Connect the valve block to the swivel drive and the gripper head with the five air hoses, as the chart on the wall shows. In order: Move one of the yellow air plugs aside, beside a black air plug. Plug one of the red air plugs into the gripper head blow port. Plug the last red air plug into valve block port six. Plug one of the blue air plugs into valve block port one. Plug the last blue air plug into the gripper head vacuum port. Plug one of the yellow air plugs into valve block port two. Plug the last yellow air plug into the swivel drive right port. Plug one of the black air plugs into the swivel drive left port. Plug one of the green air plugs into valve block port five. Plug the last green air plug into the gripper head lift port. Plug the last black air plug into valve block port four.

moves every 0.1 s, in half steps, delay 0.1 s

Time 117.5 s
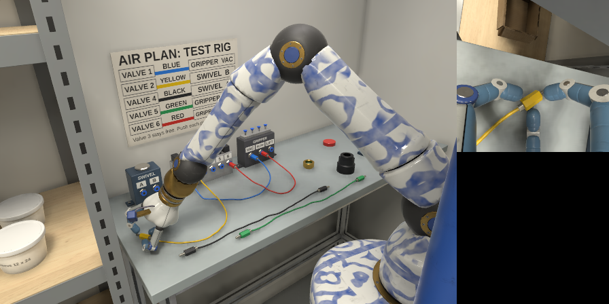C524 R437629414443581510476471593028t500479632i519511633m481512632e526519392

R500504503t500504500i495497500m504497500
Rt500504500i495498500m504497500
Ri496498500m504497500
Rt500502498i495497497m504497497
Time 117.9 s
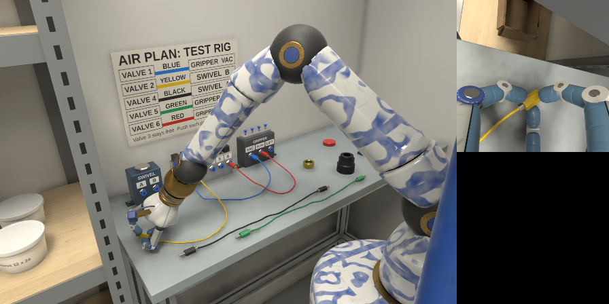C524 R437629415443581510476471593016t500484633i514508633m486509633e526519392

Rt500506495i490494492m510494492
Rt500503497i495497496m506496495
R500500500t500503499i499500500m504497498
R500498500t500503499i502502504m504495497
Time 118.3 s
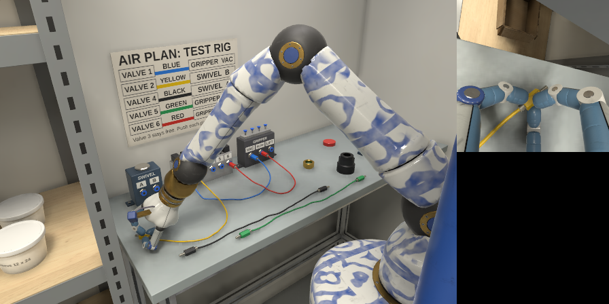C524 R436629415443581511476471593010t500485631i508504628m488509632e526519393

R500492500t500504498i502501503m505494496
R500484500i501500502
R504474499t500505497i499499500m506493495
R507466499i498499499m507493494
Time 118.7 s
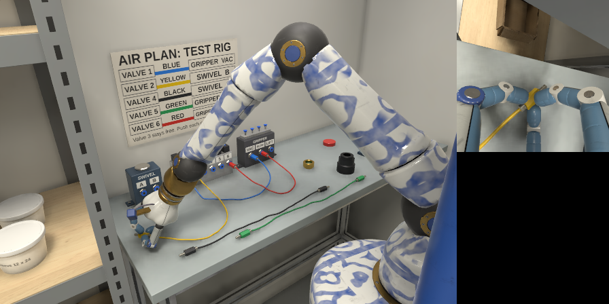C524 R437627415443581511476471593011t500485632i509505630m488509632e527518391

R509462498t500506497i497498499m507492494
R509464498t500506496i497498498m508491493
R507478499
Ri499500500m507492493
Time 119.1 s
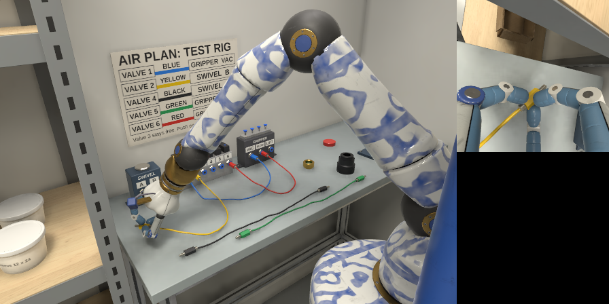C524 R438620414443581511476471592010t500485632i508505630m488508632e530514387

Rt500505497i501501502m506492494
R500500500i502502503m505492494
R501494502500502500500t500504497i503502503
R507472520501512502500
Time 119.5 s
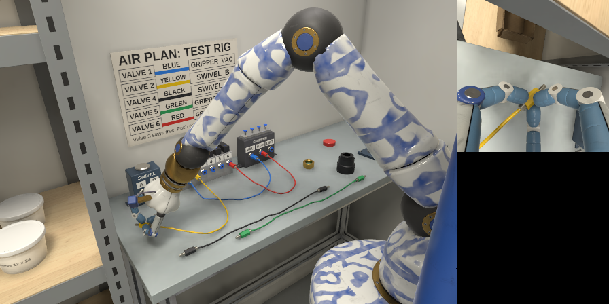C524 R439620414443581511476471593011t500485632i508505631m487508632e530513387

R515450542500526503500t500503498m504493495
R523450562501542504500t500504497m505493495
R527468575504552505500t500505497i499499499m506493494
R525488579504556505500t500506496i497498498m507492493
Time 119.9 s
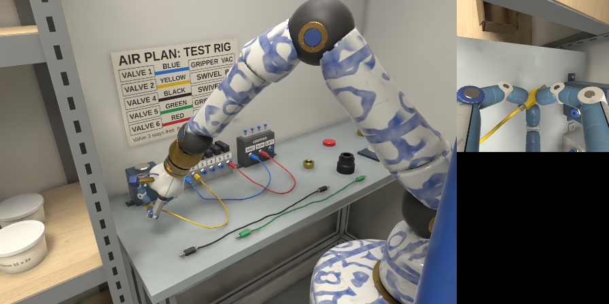C524 R442611424445580523497470595012t500485632i510506632m487508632e531510379

R522502581504558505500t500507496i495497497m508491492
R512522582505556503500t500508495i495497497m509490491
R496536579507550502500i497498498
R486542564507534502500i499499499
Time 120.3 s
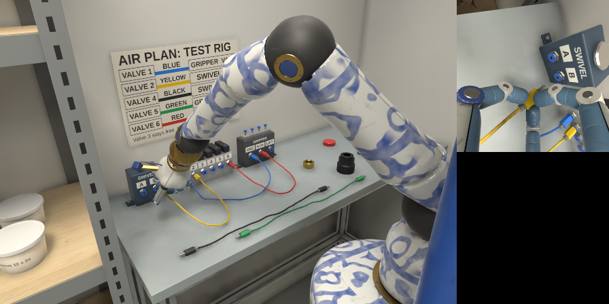C524 R445613442456578545535469588010t500485632i508505630m487507632e522515368

R482538544t500507495i500500501
R491524523i501500502m508491492
R496510508t500507496
R500502500500500500500t500506496i502501502m507492493
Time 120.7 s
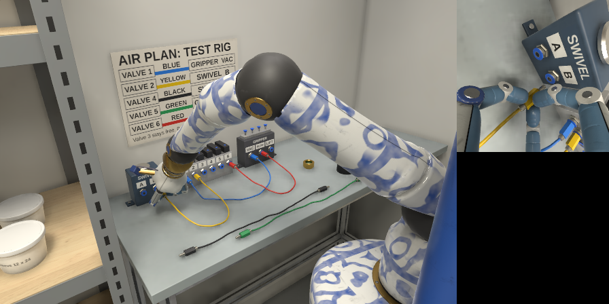C524 R443619450460577551544468584010t500485632i508504630m487508632e512526367

Rt500505497i503502502m505493495
Rt500504497m505494495
hold
Rt500505497i501500501
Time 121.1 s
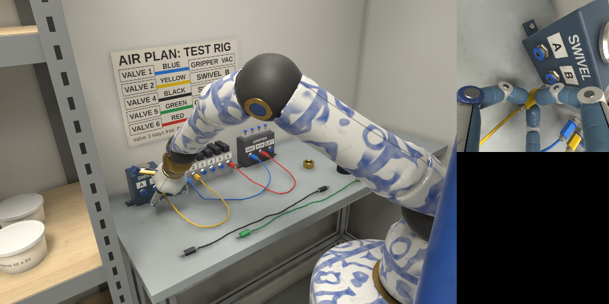C524 R443619450460577550544468584012t500485632i510506632m487508632e511527367

R498498501t500504498m504495496
R494498505500498500500
R489498512499496498500t500505497i499499499m505494495
R491498511i498499498m506493494
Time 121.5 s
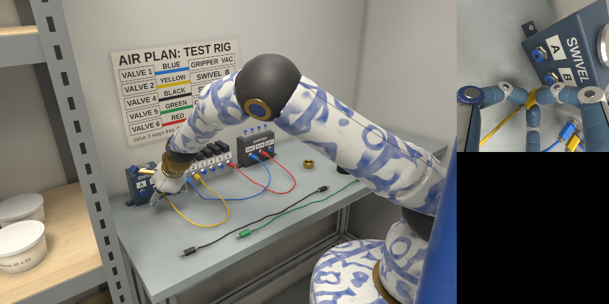C524 R442619451460577550544468584012t500485632i511506632m487508632e511527367

R494498505t500506497i497498498m507493494
R497500505
R496500508t500506496m507492493
R497500505i500500501
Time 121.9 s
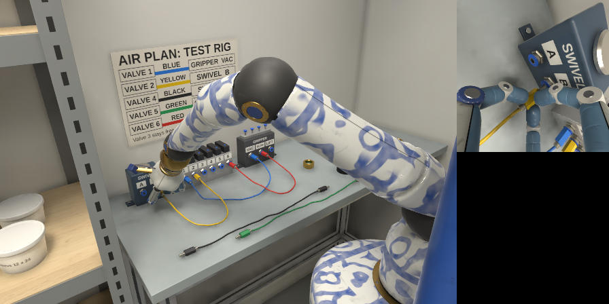C524 R440619452460577549543468585011t500485632i509505631m487508632e510528369

hold
Rt500505497i501501502m506493494
Ri502501501
Rt500506496i500500501m507492493
R498500501501502502500t500510493i494496496m512489488
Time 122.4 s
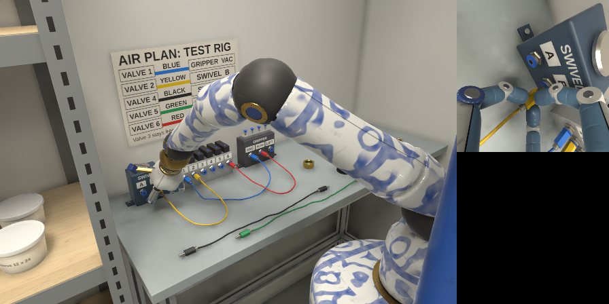C524 R440619453460577549543468585011t500485632i509505631m487508632e510528369

R497498503504504505500t500508495i493496495m510490491
R497498505509504508500t500510493i491495492m512489488
R498498507512502508500t500512492i492496493m514488486
R496498508510500505500t500513490i493496495m516487484
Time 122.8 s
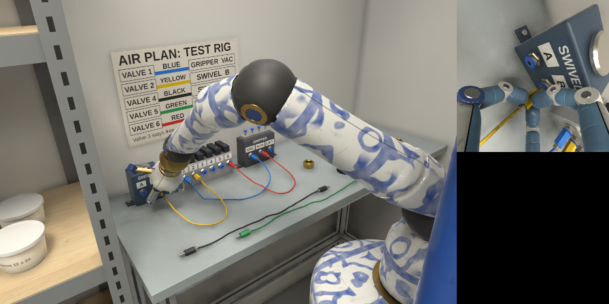C524 R440619453459575552545467583008t500485632i505503628m487507632e510529369

R496498508505500503500t500515489i495497498m518486482
Rt499516487m519485479
Ri497498500
Rt499515488i499499502m518485481
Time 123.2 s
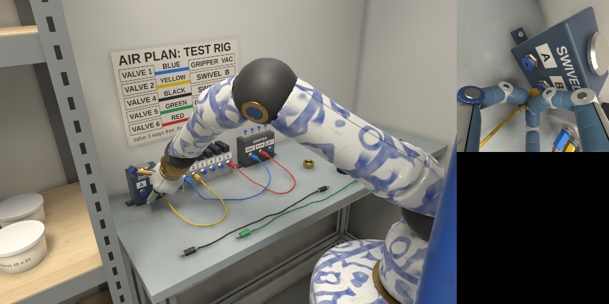C524 R439619454457571555546465581005t500485632i502501625m487507632e510528369

Rt499514489i500500503
Rt500511492m514489487
Rt500504497i500500501m505496496
Rt500499500i501500500m499500500
Rt500498500i501501500m499501500
Rt500498500i502501500m498501500
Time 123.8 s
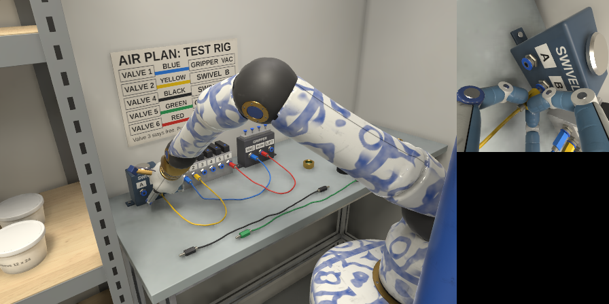C524 R439619454457571556546464581006t500485632i502501625m486507633e510528369

Rt500497500i503502500m498502500
Rt500497500
Rt500499500i507504503m499501500
Ri508505505
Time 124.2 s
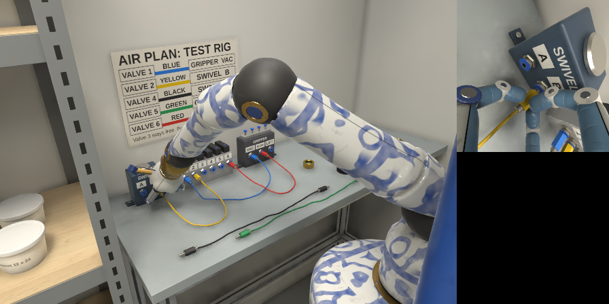C524 R439619454457571556546464581012t500481632i504502625m484509633e510528369

Ri508505506
Ri506504505
R502500499504502502500i504502503
R503502495505504503500
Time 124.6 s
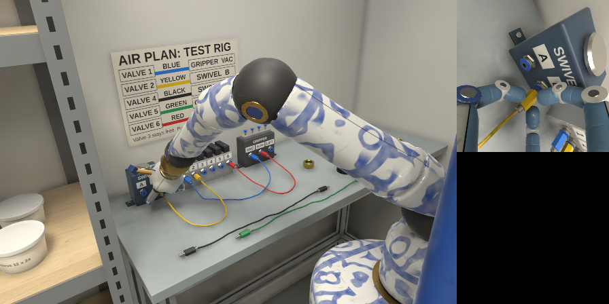C524 R439619454457571556546464581019t500481632i513508631m484509633e510528369

R505504490508504506500i502501501
R508504488511506507500
R508502488511506507500
R505502488509506508500
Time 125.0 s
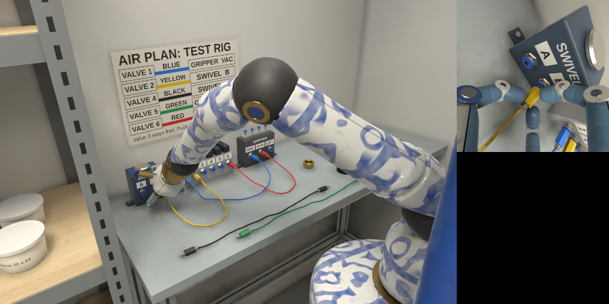C524 R440619453456566561550462578021t500481632i515509632m484509633e510528367

hold
R502502499503502500500
hold
hold
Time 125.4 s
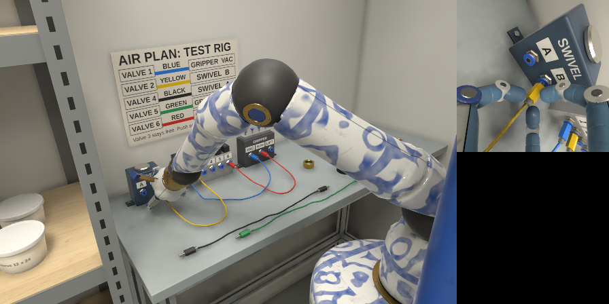C524 R441619452456562565554460574021t500481632i516509632m484509633e510528365

hold
R500498500
Rt500505500i496498500m504498500
R502498499
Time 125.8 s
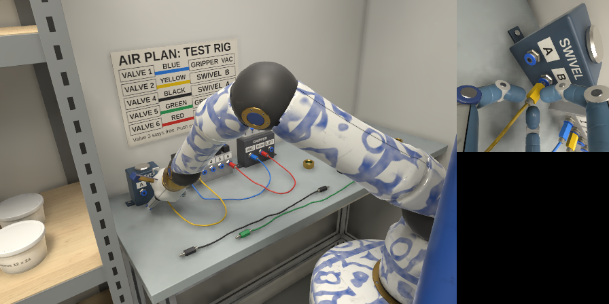C524 R441620452456562565554460574021t500481632i516509632m484509633e509529364

R503498500t500505500i496498500m504498500
Rt500504500i496498500m505497500
Rt500504497i494496496m506496496
R498500504t500511492i485491488m516491487
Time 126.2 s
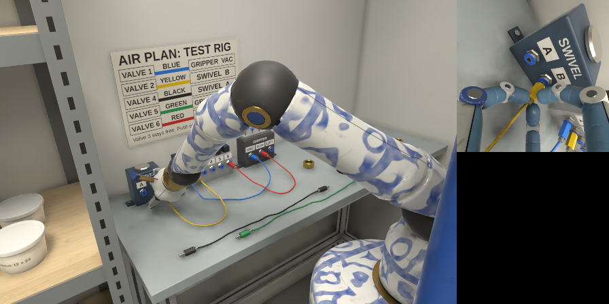C524 R441619451456562565554460574011t500487633i512507633m488507633e510528364

R496500511t500517485i479488479m523486476
R494498515t500517487i482490484m522487478
R493498519i487492490m521487480
R488496520t500515490i496497501m519487483
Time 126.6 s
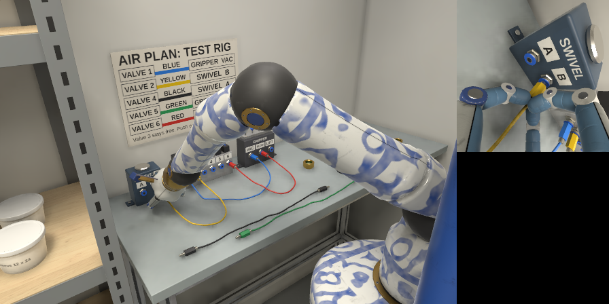C524 R441620452456562565554460574002t500489631i497499620m490507631e509529364

R487494522t500514492i501500505m517488487
R487496524t500512493i503502505m515490489
R490496519t500511494i505503506m513491491
R497496503t500509495i506504507m511493493
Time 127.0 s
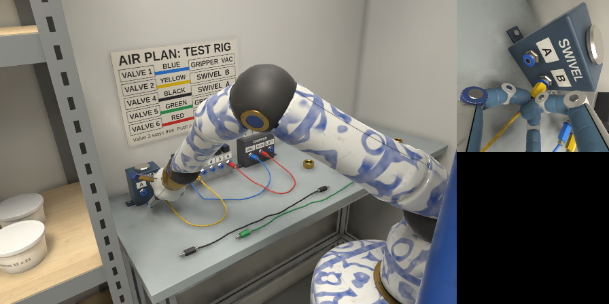C524 R440620453456562565554460574004t500488632i494496620m490507631e509530365

R500494497t500507497i508505509m508494496
R502496496t500506497i509505509m507495496
Rt500505497i509505509m506495496
R502498499t500505497i508504508m505495496
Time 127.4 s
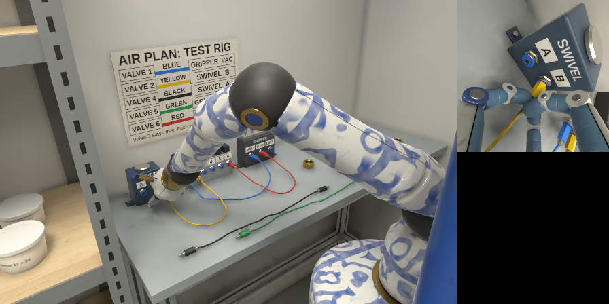C524 R441620452456562565554460574002t500489633i497499622m491507633e509529364

Rt500504498i508504508m504495497
Rm504496498
Rt500503498m503496498
Rt500502498i508504507m502497498
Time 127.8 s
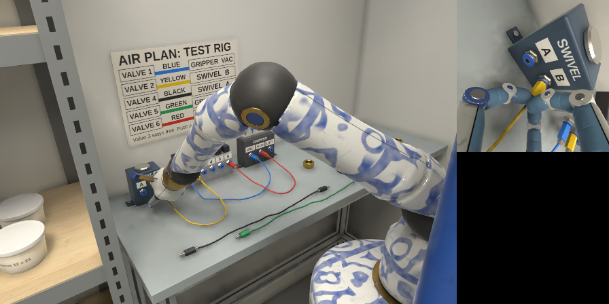C524 R441619452456562565554460574000t500489634i500501626m490508634e509529364

Rt500496499i513507507m497499498
Rt500490498i518510506m491503498
Rt500489499i516509504m490504498
hold
